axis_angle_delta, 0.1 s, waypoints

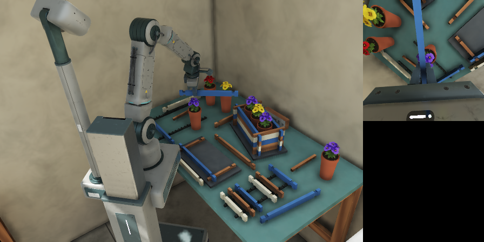R 499 -136 1017, 22 2 -98, -97 -7 -22, 11. Base. Camera -936 -495 1913, 77 24 -59, 24 -97 -9

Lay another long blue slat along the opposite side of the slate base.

position: -8.4 -4.2 -2.4; rotation: 0.02 0.28 -0.96 17.9; gripper: 0.6
base: 0.0 0.0 -0.1
